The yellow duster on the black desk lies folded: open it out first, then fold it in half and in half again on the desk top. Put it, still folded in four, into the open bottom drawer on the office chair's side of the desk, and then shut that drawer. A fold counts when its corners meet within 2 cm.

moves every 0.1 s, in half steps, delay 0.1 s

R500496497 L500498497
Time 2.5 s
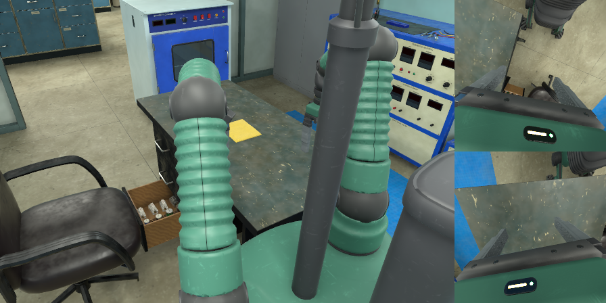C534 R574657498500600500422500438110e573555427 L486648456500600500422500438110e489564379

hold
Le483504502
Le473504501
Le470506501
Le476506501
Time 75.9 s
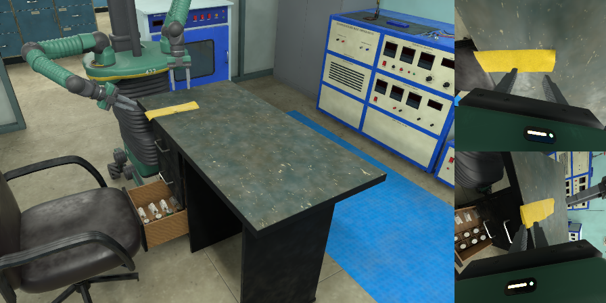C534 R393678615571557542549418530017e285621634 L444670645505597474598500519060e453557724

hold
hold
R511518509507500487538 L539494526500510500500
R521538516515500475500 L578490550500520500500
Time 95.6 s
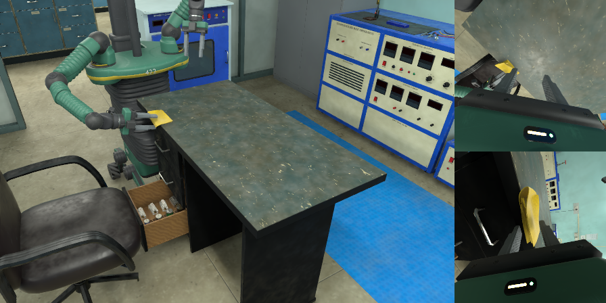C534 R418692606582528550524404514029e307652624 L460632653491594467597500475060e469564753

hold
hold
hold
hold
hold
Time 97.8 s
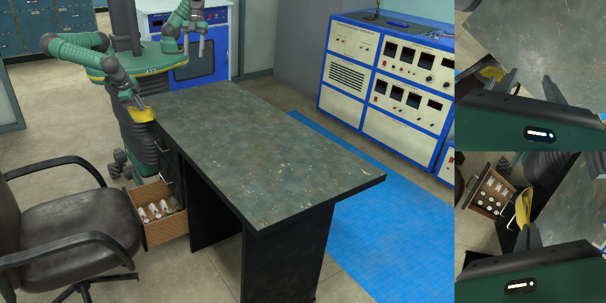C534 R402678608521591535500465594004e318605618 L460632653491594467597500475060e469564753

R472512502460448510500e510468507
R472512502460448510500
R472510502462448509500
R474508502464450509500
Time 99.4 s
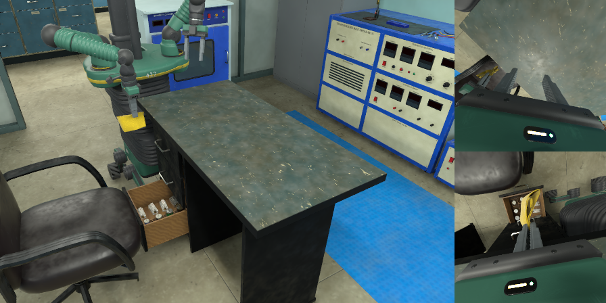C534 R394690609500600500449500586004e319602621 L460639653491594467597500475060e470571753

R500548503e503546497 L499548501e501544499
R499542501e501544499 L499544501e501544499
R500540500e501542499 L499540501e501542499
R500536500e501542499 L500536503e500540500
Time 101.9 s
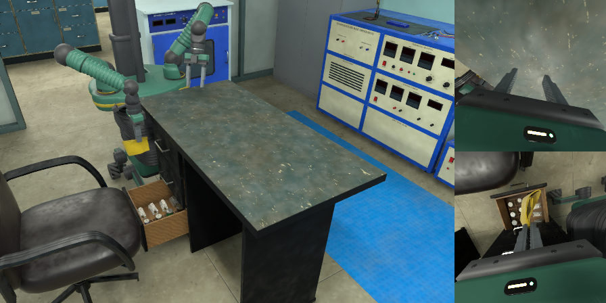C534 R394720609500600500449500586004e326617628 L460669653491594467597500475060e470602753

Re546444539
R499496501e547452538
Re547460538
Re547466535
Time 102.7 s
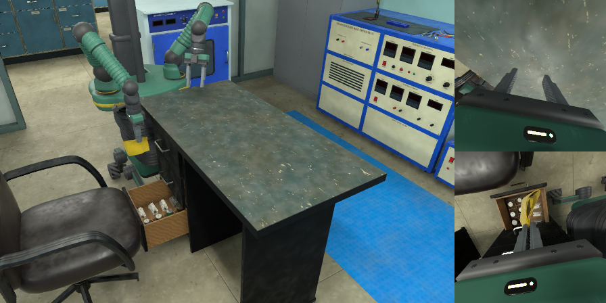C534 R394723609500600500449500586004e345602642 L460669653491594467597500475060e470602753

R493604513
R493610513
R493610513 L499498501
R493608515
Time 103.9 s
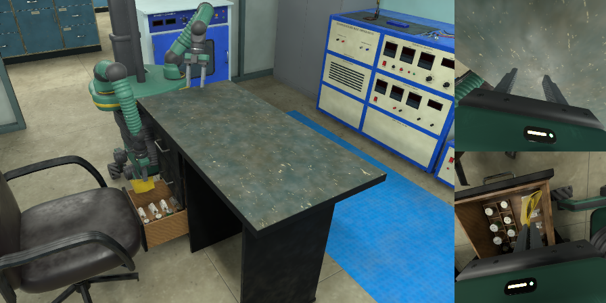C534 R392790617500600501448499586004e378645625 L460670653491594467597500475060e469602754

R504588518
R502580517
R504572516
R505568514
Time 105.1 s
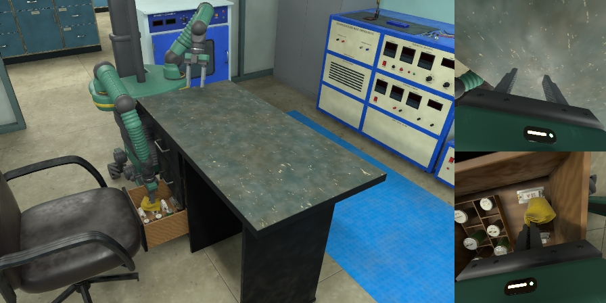C534 R397825615500600501449499586004e378681625 L460670653491594467597500475060e470602754

R510524482
R512524483
R510522482
R510522482
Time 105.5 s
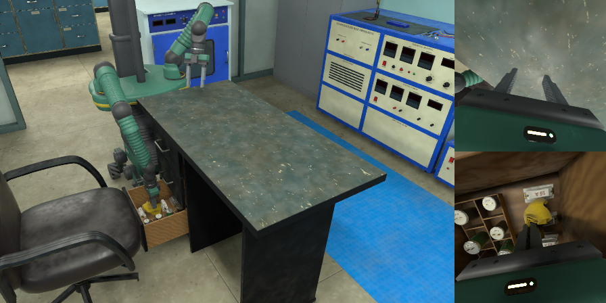C534 R399831612500600501449499586004e374690625 L460670653491594467597500475060e470602754

R510524482
R510524485
R506514489
R503504494
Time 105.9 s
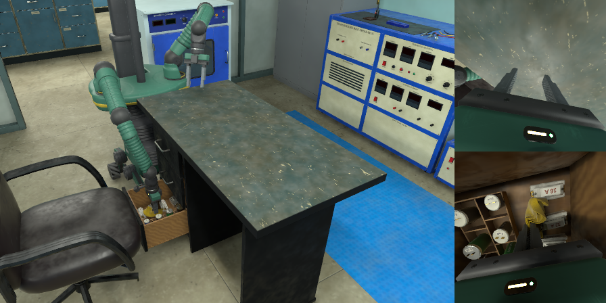C534 R401835609500600501449499586004e371698627 L460670653491594467597500475060e470602754

hold
hold
hold
R500484500
R500468500
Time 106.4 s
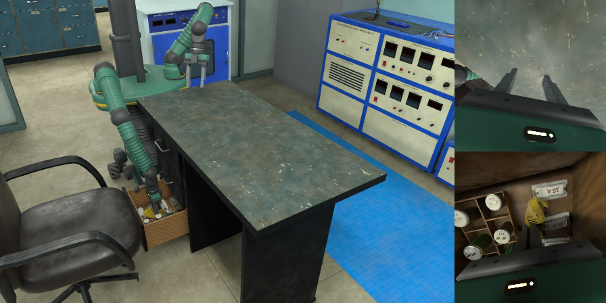C534 R401835608500600500449500586004e371697627 L460670653491594467597500475060e470602754

R501462499
R503462500
R503462500
R503464500
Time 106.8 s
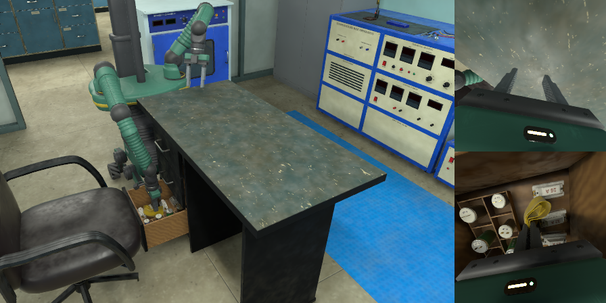C534 R402828608500600500449500586004e373688624 L460670653491594467597500475060e470602754

R501476501
hold
hold
hold
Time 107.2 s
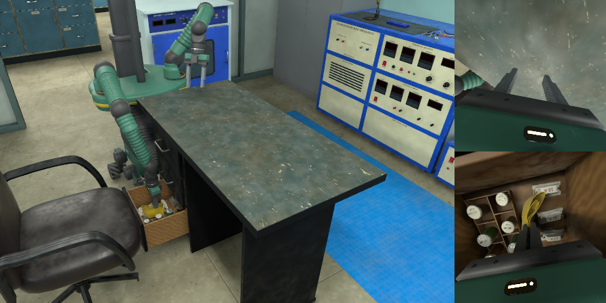C534 R402824608500600500449500586004e374685623 L460670653491594467597500475060e470602754

hold
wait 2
R493502510
R488508520
R485512525
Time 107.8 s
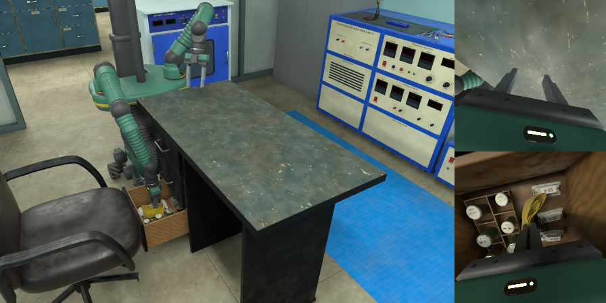C534 R401825609500600500449500586004e374685624 L460670653491594467597500475060e470602754

R485510525
R485508522
R487506521
R487506521
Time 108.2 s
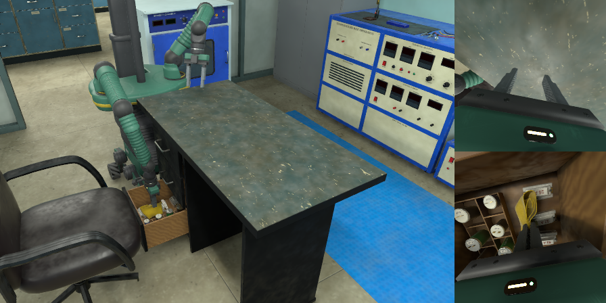C534 R398828614500600500449500586004e377685625 L460670653491594467597500475060e470602754

R488506522
R487506521
R488506520
R493504513
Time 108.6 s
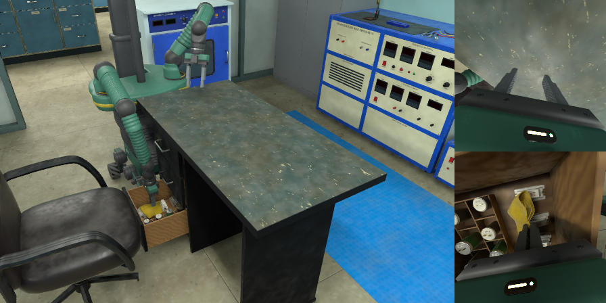C534 R396830618500600500449500586004e380685627 L460670653491594467597500475060e470602754

hold
hold
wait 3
R500496500500500500518
hold
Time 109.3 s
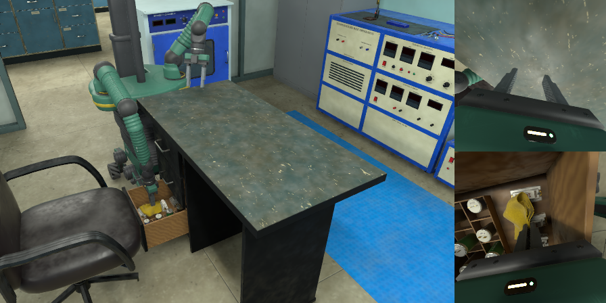C534 R395830619500600500449500586004e381686628 L460670653491594467597500475060e470602754

hold
hold
R497496503
R493490510
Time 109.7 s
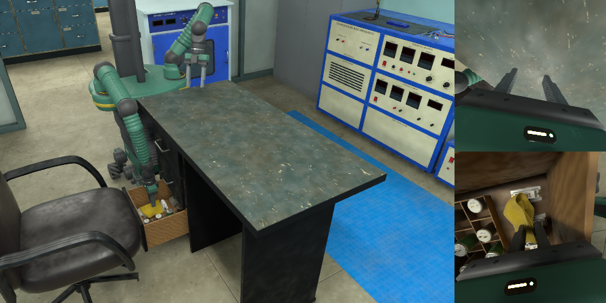C534 R395830619500600500449500586022e381685628 L460670653491594467597500475060e470602754

R490476515
R490460512
R493446504
R493434496
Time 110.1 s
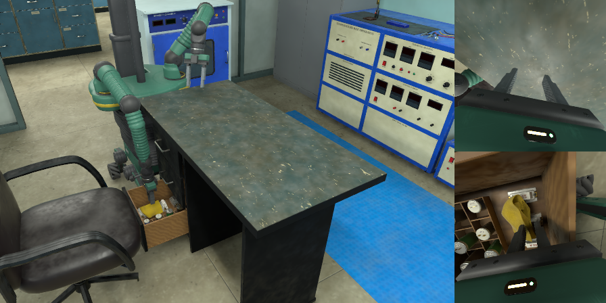C534 R394824622500600500449500586022e386677629 L460670653491594467597500475060e470602753

R493426487
R495420483500502500500
R493420479501506499500
R489422474503512494500
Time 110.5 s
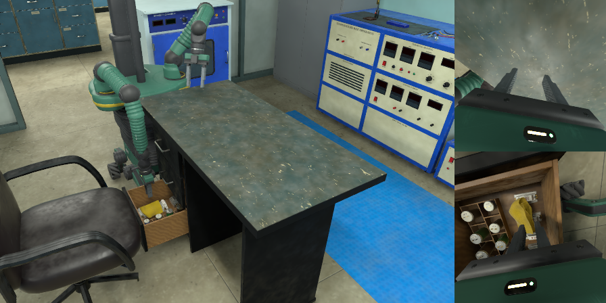C534 R392809619500600499450501586022e384661626 L460670653491594467597500475060e470602753

R487428471506520489500
R485438473507526485500
R485446473507530485500
R487448471507532485500
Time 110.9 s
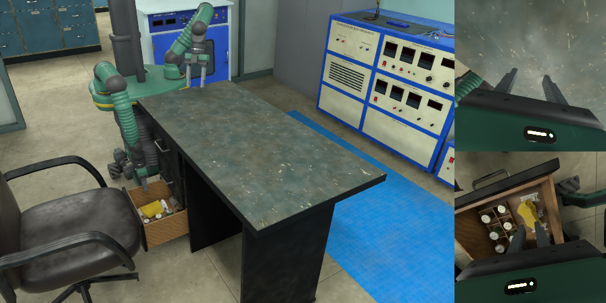C534 R390795613509600502463501593022e367650618 L460670653491594467597500475060e470602754

R488456476506526486500
R492474488504514490500
R497490497
hold
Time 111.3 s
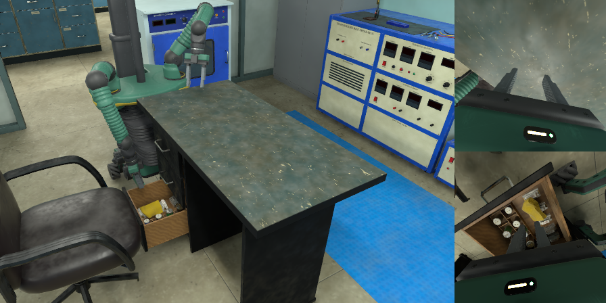C534 R388788609517598504478500598022e354646615 L460670653491594467597500475060e470602754

hold
R514528509501486507484e513536496
R529558516502472514500e531572495
R536574518504464516500e541588500
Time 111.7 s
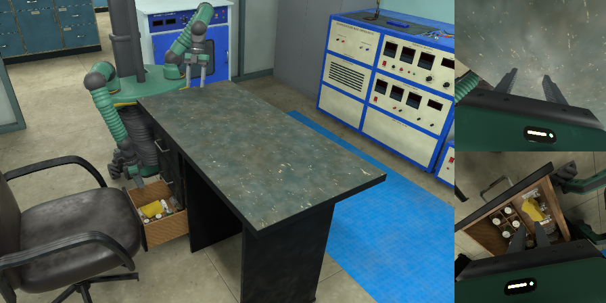C534 R390793610514599506471498596014e357654615 L460670653492594467597500475060e469602754

R535572516502466514500e544586508 Le501500499
R529568516501472513500e542584512
R525564512501480510500
R517560509500490506500
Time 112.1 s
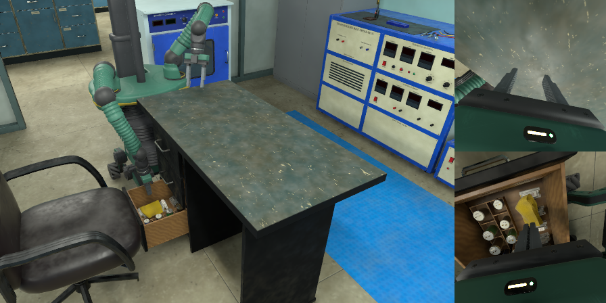C534 R397808613501599510451492587003e364672616 L460670653491594467597500475060e470602754

R511554506
R507552504
R507548504
R504530504
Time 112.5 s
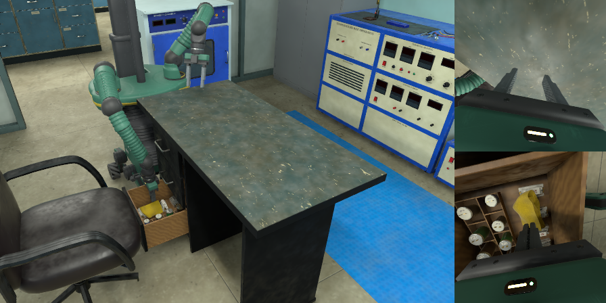C534 R399820615499599511449490585003e366684620 L460670653491594467597500475060e470602754

hold
hold
hold
R493514507
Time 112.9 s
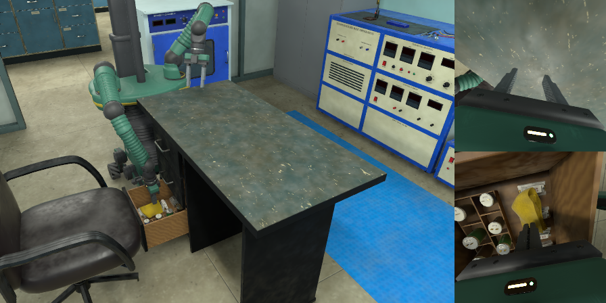C534 R399823615500599510449491586003e367685620 L460670653491594467597500475060e470602754

R488530514
R487534518
R490528515
R493524513
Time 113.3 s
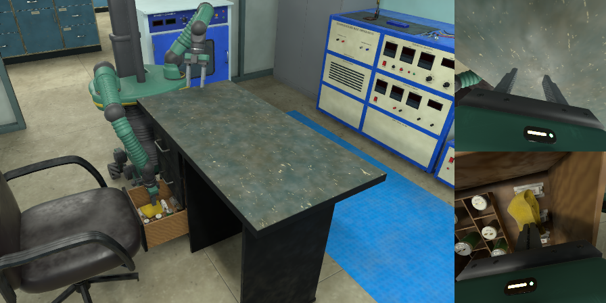C534 R397829618500599510449491586003e367691622 L460670653491594467597500475060e470602754

R493518510
R491510508
R490506510500498500500
R484506515
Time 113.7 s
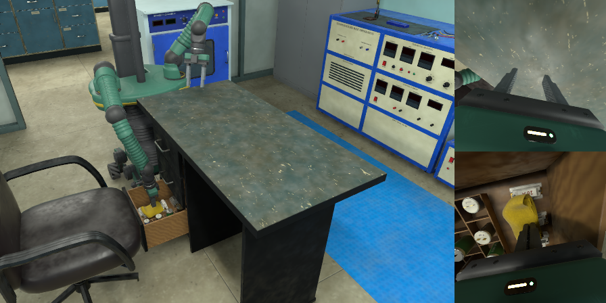C534 R397832619500600510449492586003e367692623 L460669653491594467597500475060e470602753

R475506521
R471506522
R470506520
R477504516
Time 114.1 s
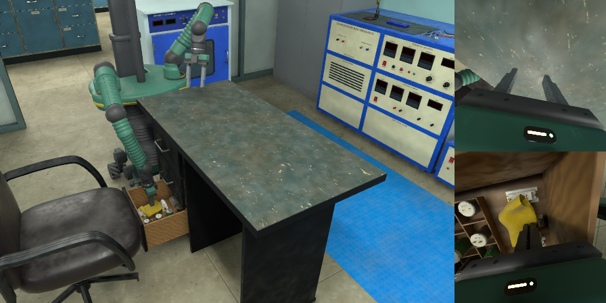C534 R393832621501600509448493585003e368690622 L460670653491594467597500475060e470602753

R484500512
R491484508
R499464501
R509446483
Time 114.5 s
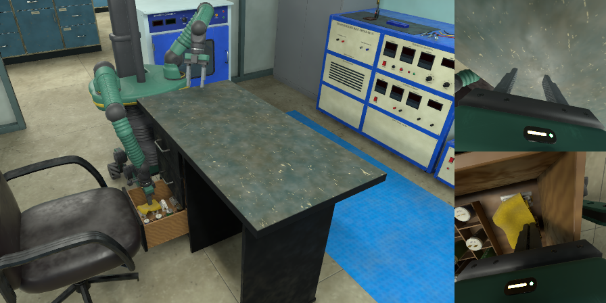C534 R391830623500600510449492585003e369686621 L460670653491594467597500475060e470602753

R515436469
R521434458
R521440455
R515460469
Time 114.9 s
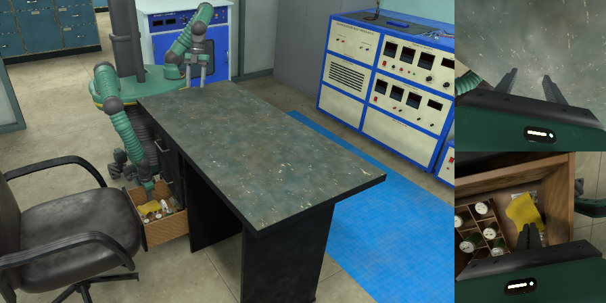C534 R394817616500600510448492585003e366676618 L460670653491594467597500475060e470602754

hold
hold
hold
hold
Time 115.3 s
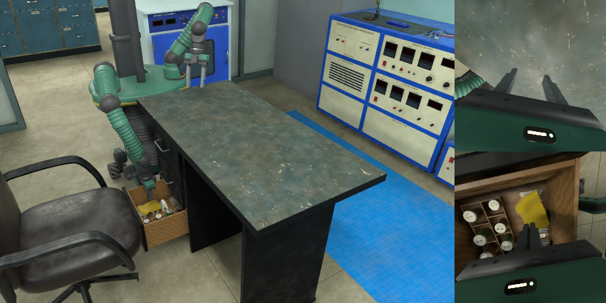C534 R395814613500599510448491585003e365675617 L460670653491594467597500475060e470602754

hold
R492466500500502500521
R485434495499504499500e482438487
R480420491497510494500
R480426491499520490500
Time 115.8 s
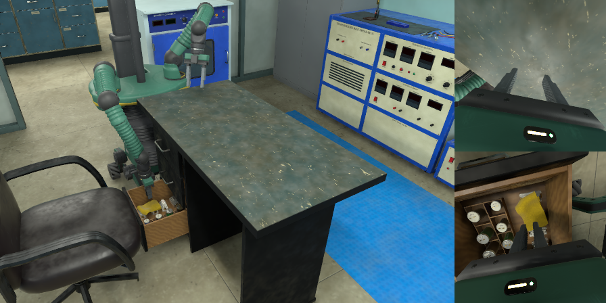C534 R394806612501600509450492586024e362664615 L460670653491594467597500475060e470602753

R480436491499528487500
R482444490499530487500
R482448490498530486500
R482452490498528486500
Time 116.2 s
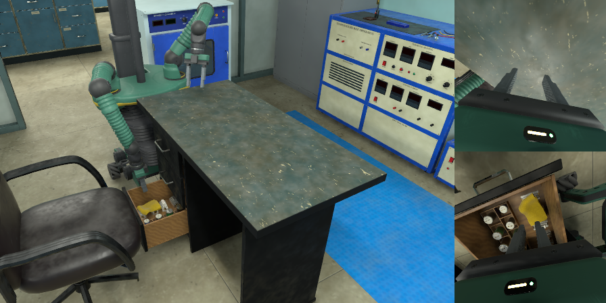C534 R390793610511599506467498595024e356650615 L460670653491594467597500475060e470602753

R489470494500518492500
hold
R500498500500502500500
hold
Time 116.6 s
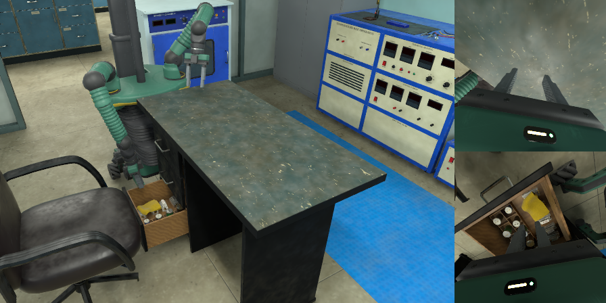C534 R388789609517598504478500598024e354647615 L460670653491594467597500475060e470602754

hold
hold
R463500510500518486500
R427500522499538470500
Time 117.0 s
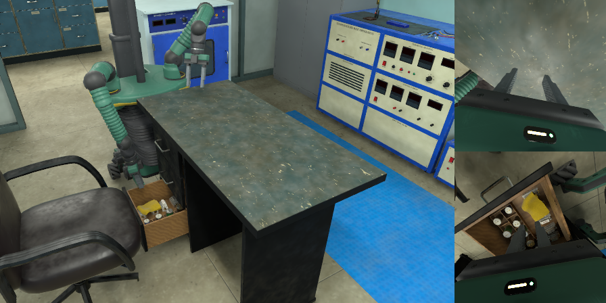C534 R388788609518598503479500598024e352646615 L460670653491594467597500475060e470602753

R409500526501546463500
R409500523500546462500
R409506509497546459500
R411510491493546457500
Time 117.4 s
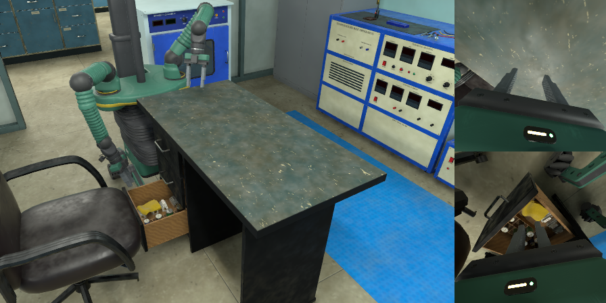C534 R366790613545589491517502599024e327651614 L460670653491594467597500475060e470602754

R420520474491542459500
R431536469491534464500
R454560475493520479500
R476576487496508490500
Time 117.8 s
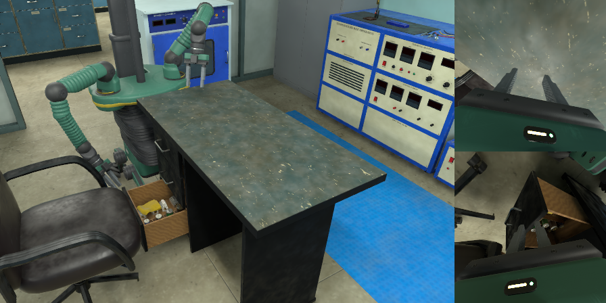C534 R353796608560576474539500592024e302669622 L460669653491594467597500475060e470602754

R497574497
R510562504e505564511
R522534512
R532510519500502503500
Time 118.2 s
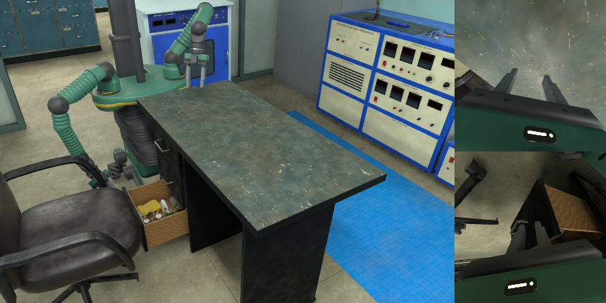C534 R353810608562574473540500591024e302683624 L460670653491594467597500475060e470602753

R545498529
R556498535
R571498543
R574496546
